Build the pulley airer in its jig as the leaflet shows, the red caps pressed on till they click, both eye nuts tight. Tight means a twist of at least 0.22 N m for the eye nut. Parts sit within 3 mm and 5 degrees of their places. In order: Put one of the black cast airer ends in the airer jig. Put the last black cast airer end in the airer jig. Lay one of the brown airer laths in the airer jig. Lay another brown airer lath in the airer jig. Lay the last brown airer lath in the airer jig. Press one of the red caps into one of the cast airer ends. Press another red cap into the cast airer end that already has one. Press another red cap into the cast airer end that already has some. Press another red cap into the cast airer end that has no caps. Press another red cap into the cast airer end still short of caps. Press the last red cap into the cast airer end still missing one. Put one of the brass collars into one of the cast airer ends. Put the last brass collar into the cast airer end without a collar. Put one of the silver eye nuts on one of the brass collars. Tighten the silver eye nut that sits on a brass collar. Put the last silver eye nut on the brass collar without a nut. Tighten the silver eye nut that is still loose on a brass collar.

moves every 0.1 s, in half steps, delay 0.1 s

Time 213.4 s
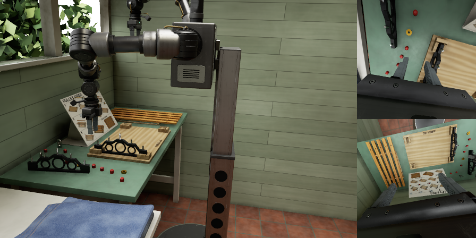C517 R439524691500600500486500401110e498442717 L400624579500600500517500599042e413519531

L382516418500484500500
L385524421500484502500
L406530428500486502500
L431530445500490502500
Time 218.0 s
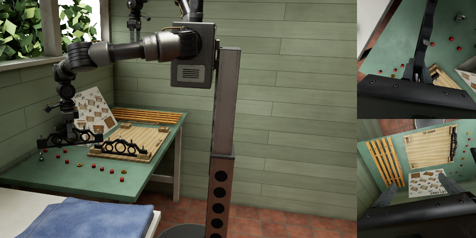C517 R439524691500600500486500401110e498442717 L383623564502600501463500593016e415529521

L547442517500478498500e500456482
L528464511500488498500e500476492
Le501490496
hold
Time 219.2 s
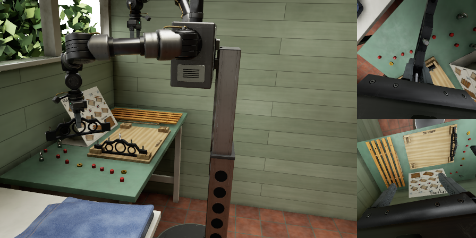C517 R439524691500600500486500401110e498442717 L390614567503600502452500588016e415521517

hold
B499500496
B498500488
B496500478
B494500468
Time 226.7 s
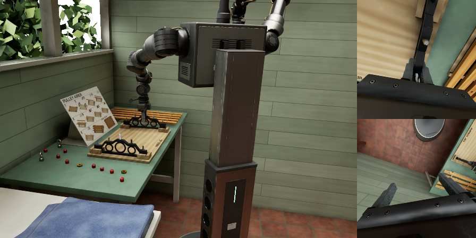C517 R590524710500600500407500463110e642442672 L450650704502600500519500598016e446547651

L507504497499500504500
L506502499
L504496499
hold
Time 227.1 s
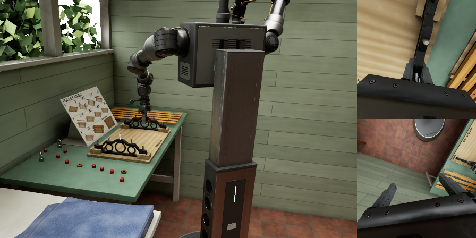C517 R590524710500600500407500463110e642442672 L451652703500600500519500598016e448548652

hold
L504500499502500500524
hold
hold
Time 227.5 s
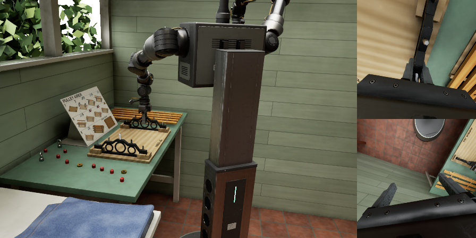C517 R590524710500600500407500463110e642442672 L451652703500600500519500598016e448549652

L502500499
hold
hold
hold
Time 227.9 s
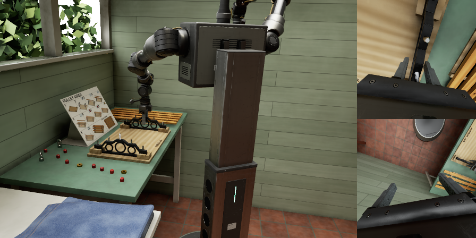C517 R591524710500600500407500463110e642442672 L451652703500600501519499598040e448549652

hold
hold
hold
hold
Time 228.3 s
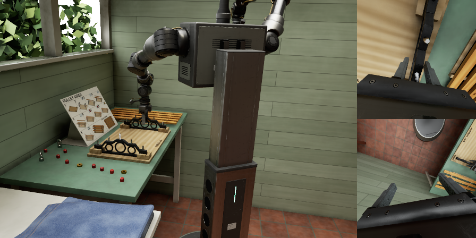C517 R591524710500600500407500463110e642442672 L451652703500600501519499598040e448549652

L498502500
L498502501
hold
hold
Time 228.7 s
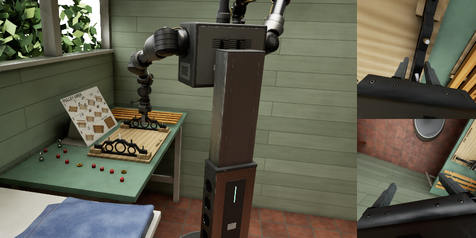C517 R591524710500600500407500463110e642442672 L451652704500600501519499598040e448549652

hold
L500470498
L499440498
L498410500
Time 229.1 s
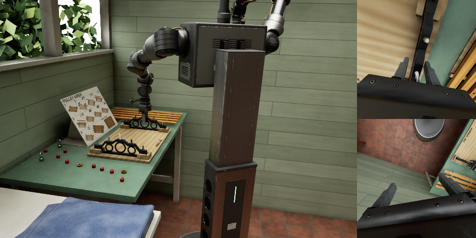C517 R591524710500600500407500463110e642442672 L451649703500600501519499598040e447548652

L497406497
L487412495498498500500e461436493
L468428488498494500505
L434450474498488500500
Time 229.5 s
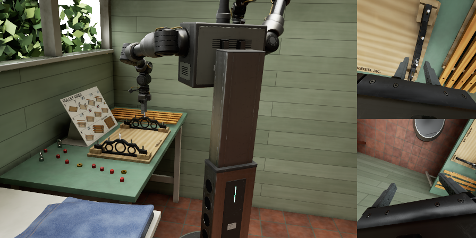C517 R591524710500600500407500463110e642442672 L449632703499600501518499598040e438536650

L403470460500484498500
L378490442500480498500
L374504435500480498500
L397510439498484500500
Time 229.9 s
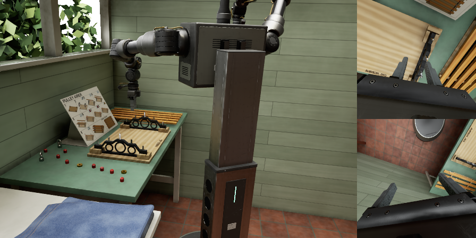C517 R591524710500600500407500463110e642442672 L431627695500600501507499600045e426531642

L427508454498488500500
L465504475
hold
hold
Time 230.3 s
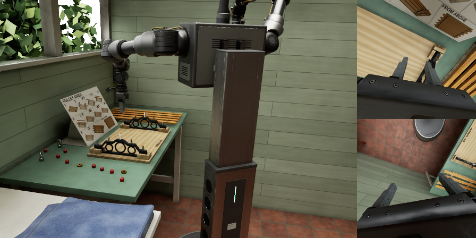C517 R590524710500600500407500463110e642442672 L418628687501600500500500600045e417532633

L500500500
hold
hold
hold
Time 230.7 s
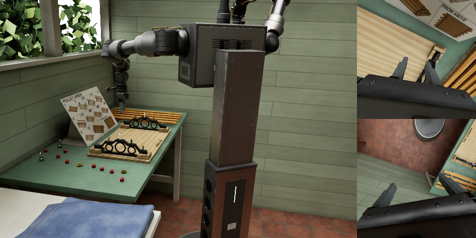C517 R591524710500600500407500463110e642442672 L418628687500600500501500600045e417532633

B505500497
B515500492
B527500485
B537499479
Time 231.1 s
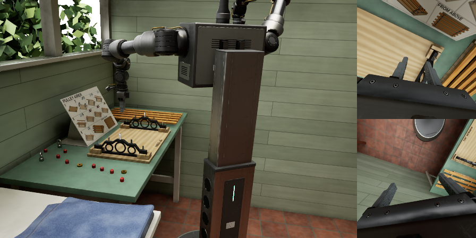C517 R591524711500600501407500464110e642442673 L418628691500600501502499600045e417532636

L499506512 B547499474
R500504510 B555499471
B561498468
B564498464
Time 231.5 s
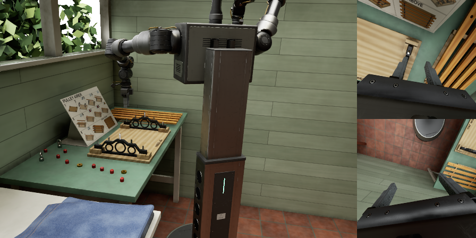C517 R593524729500600500404500471110e642442685 L420628721500600500509500600045e415532662

B567498465
B567498466
B568498464
B564498466
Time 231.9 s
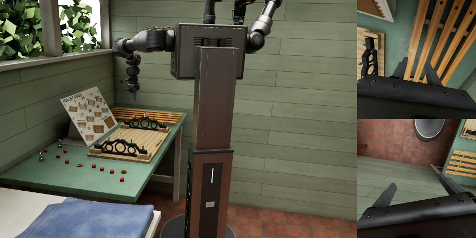C517 R600524750500600500402500481110e643442701 L426628760500600500519500598045e415532702

B559498470
B550498474
L502496492502500500500 B543499478
L500494492 B533499484
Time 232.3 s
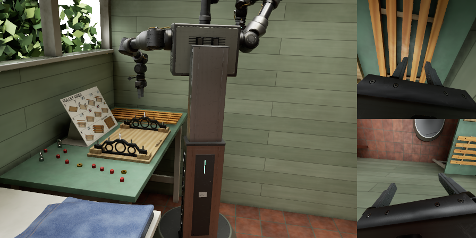C517 R607525769500600500401500490110e646442715 L435629794500600500528500596045e419532738

R498496491 B522499490
L497498495 B510500495
hold
hold
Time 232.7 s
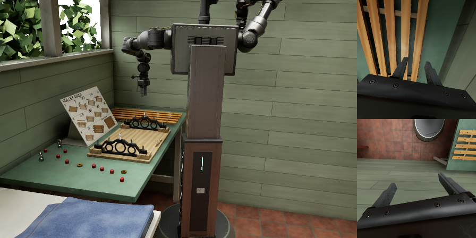C517 R609525775500600500400500493110e647442722 L438629804500600500530500595045e421532752

hold
hold
hold
hold
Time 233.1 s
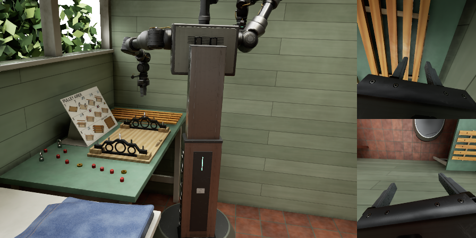C517 R609524773500600500400500492110e647442722 L437628803500600501530499595045e420532751

hold
hold
hold
hold
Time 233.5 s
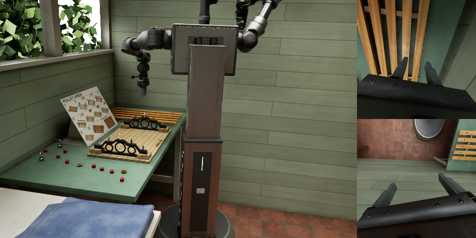C517 R609524774500600500400500492110e647442722 L437629803500600500530499595045e420532751

hold
L476512496
L451526490500498500500
L418546483500494500500
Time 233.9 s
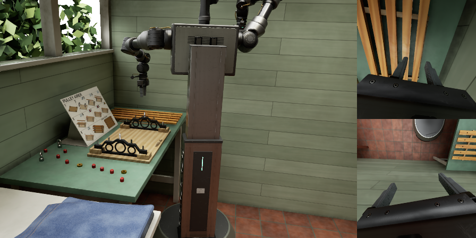C517 R609524774500600500400500493110e647442722 L435630803500600500530500595045e420532751

L400560478500492500500
L391574476500490500500
L394578479500488500500
L412572483502486500500
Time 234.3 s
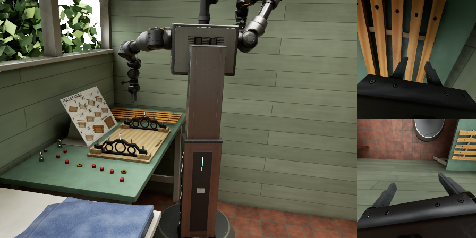C517 R609524773500600500400500492110e647442722 L417641799501600500525500597045e417538747

L435558489502488500500
L463540491
L486522497
L498508500500498502500
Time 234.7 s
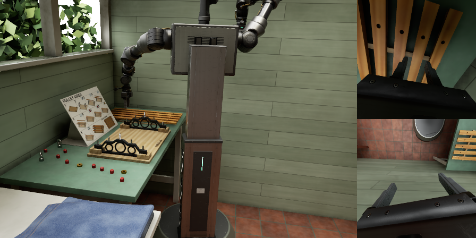C517 R609524774500600500400500493110e647442722 L405652797501600501519499598045e421548747

L500506498
L500504498
hold
hold
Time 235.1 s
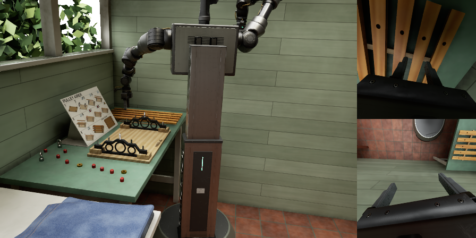C517 R609524774500600500400500492110e647442722 L405653797500600500518500598045e422549747

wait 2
L501516502500502500500
L503532507500504500500
L503544505
L503538507
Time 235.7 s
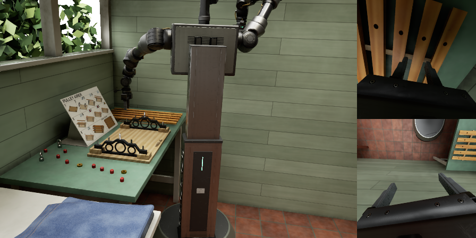C517 R609524773500600500400500492110e647442722 L405656797500600500519500598045e427553748

L501526502
hold
hold
L500500500502500500460
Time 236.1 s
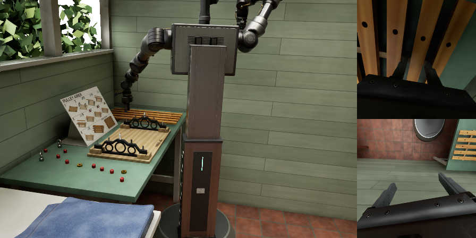C517 R609524774500600500400500492110e647442722 L406661798500600500520500598045e436560749

L500500500500500500460
L500500500500500500460
hold
L500500500500500500468
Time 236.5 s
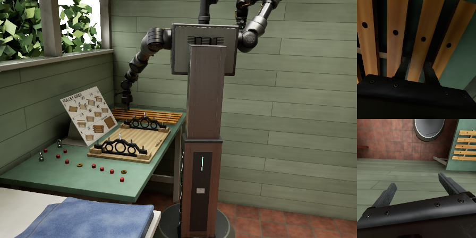C517 R609524774500600500400500492110e647442722 L406661798500600500520500598032e436560749

hold
hold
hold
hold
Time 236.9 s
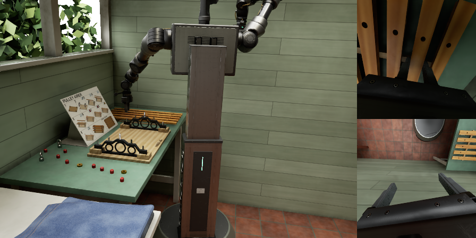C517 R609524773500600500400500493110e647442722 L406661798500600500520500598032e436560749

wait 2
L501476496500502500500e445454497
L504450491500504500500e400418487
L513428480500514500500
L523426464499524498500
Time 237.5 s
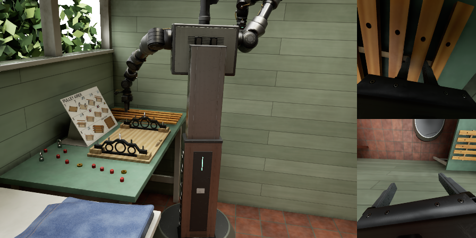C517 R609524774500600500400500492110e647442722 L406657797499600500521500598032e427553748

L529428456500530498500
L538426445500540498500
L549426433499548498500
L555430423497556497500
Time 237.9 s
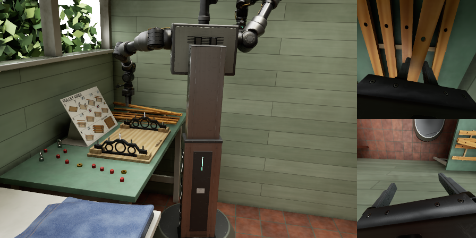C517 R609524773500600500400500492110e647442722 L411644790498600501539499592032e407538739

L557434417499556498500
L558438411499558498500
L558440411499556498500
L563442408496558499500
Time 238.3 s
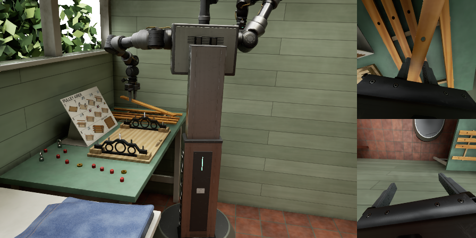C517 R609524774500600500400500493110e647442722 L421631775499600502570499572032e396528730

L563444408496556499500
L553454422496546499500e486474482
L541466442496534499500e492476492
L522484466496518499500
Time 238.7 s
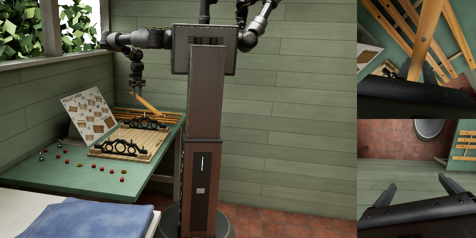C517 R609524773500600500400500493110e647442722 L432620759499600502591500543032e391523723

hold
hold
hold
hold
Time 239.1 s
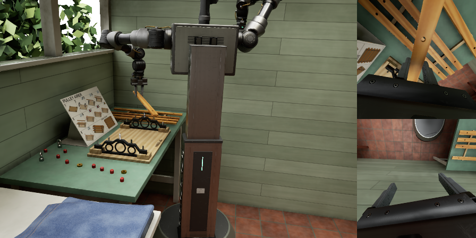C517 R609524774500600500400500492110e647442722 L435618754500600501594500535032e391521723

B497500500
B487500500
B473500500
B458500501
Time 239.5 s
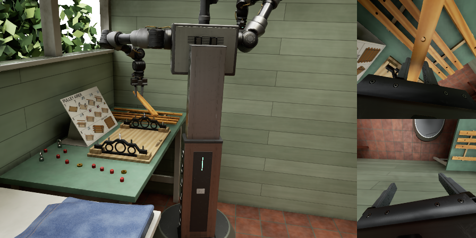C517 R609525773500600500400500493110e647442720 L435619753500600500594500535032e392521722

B448500501
B442500501
B440500500
B442500500
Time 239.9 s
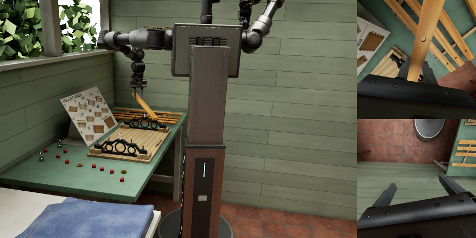C517 R610524751500600500400500493110e648442700 L437618732500600501594500535032e393521702

B452500500
B464500501
B479500500
hold
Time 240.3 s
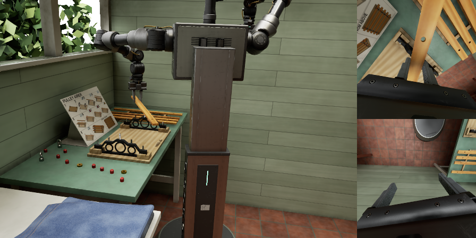C517 R612524730500600501400500492110e650442680 L438618711499600501594500535032e394521681

L500502508496500499500
hold
hold
hold
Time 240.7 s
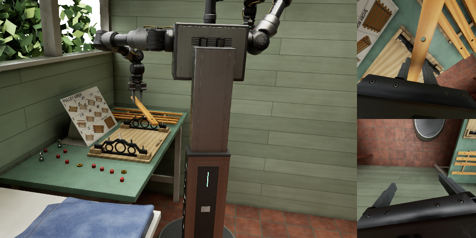C517 R612524730500600500400500492110e650442678 L438619711500600500594500535032e395521679

hold
hold
hold
hold
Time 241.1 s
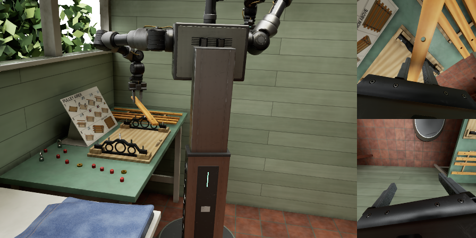C517 R612524729500600500400500493110e650442678 L439618710500600500594500535032e395521680

hold
hold
L510500476500510500500
L520504451500522500500
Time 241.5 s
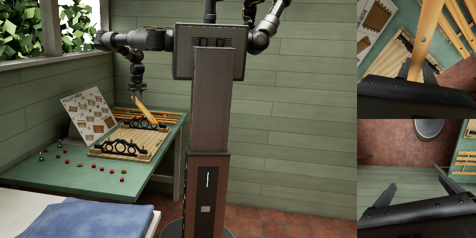C517 R612524730500600500400500493110e650442678 L439619711500600500594500535032e395521680

L530510425498536500500
L537514414498546500500
L536520416496552499500
L531528429497552497500
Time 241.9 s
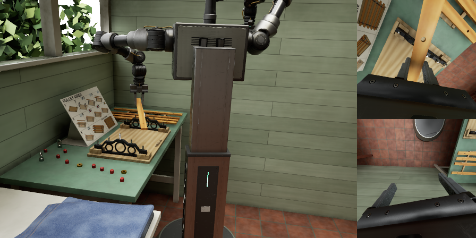C517 R612524729500600500400500493110e650442678 L443620699499600500599501515032e394523678

L523534454497544497500
L517536473498534500500
L509528490500520500500
L505520497
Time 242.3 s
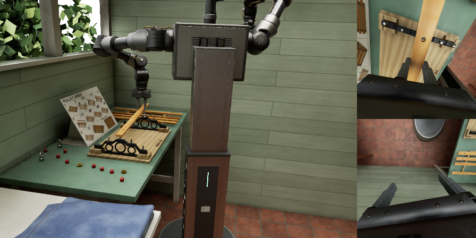C517 R612524729500600500400500493110e650442678 L448626689500600499599500484032e395529678

L500512500e501502502
hold
L500504500
hold
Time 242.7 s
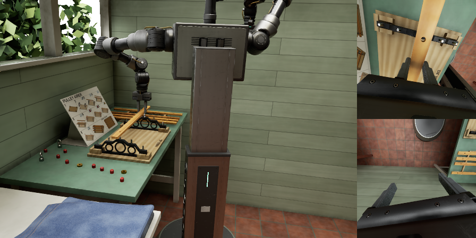C517 R612524729500600500400500493110e650442678 L449629688500600499598500481032e396531679

hold
L500500500
hold
L500500500502500500500
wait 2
L500500500502500499500
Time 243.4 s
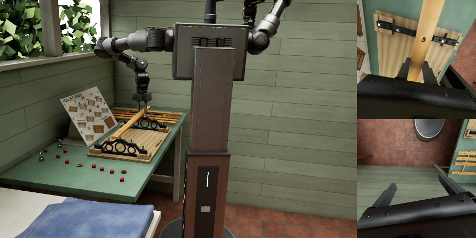C517 R612524729500600500400500493110e650442678 L449630688500600499598500481032e396531679

L500504502
L498508501504500499500
L496512501
L496512501
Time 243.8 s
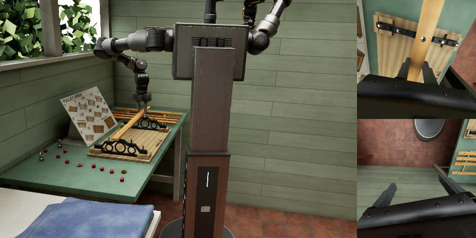C517 R612524729500600500400500493110e650442678 L448631689500600502598500481032e395532678

L500510502
L502508500
L502506500498498500500
L500506500
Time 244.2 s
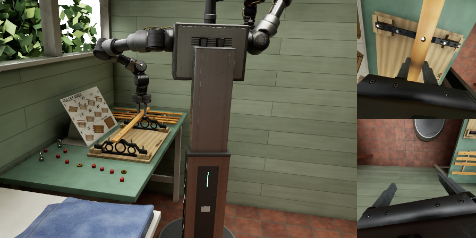C517 R612524729500600500400500493110e650442678 L448633689500600502598500481032e395533678

L500504500498500500500
L500504500
L498502500500504502500
L498504500
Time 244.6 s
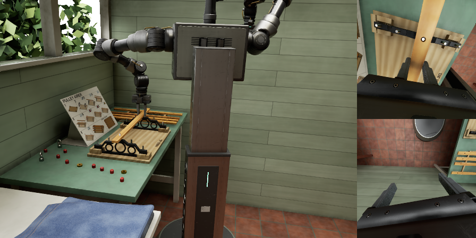C517 R612524729500600500400500493110e650442678 L448634689501600501598500481032e395533678

L500506500
L500508500
L500510500
L500512500
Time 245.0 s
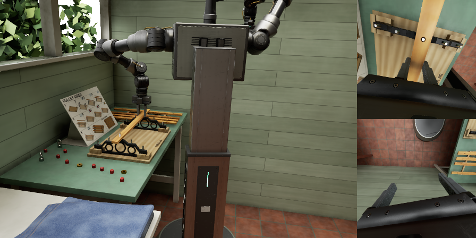C517 R612524729500600500400500493110e650442678 L448635689500600501598500480032e396534678

L500514500
L500512500
L500512500
L500512500
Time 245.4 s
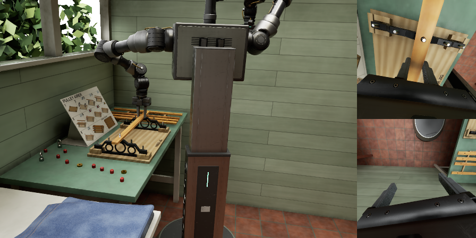C517 R612524729500600500400500493110e650442678 L448638689500600500598500480032e396536678

L500512500502500499500
L500512500
L500510500
hold
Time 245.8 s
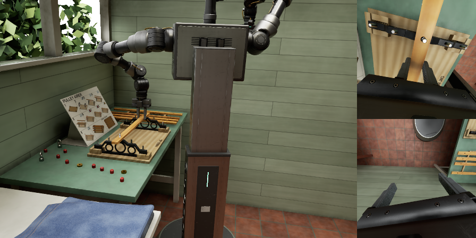C517 R612524729500600500400500493110e650442678 L448640689500600501598500480032e396537678

L500500500
hold
hold
hold
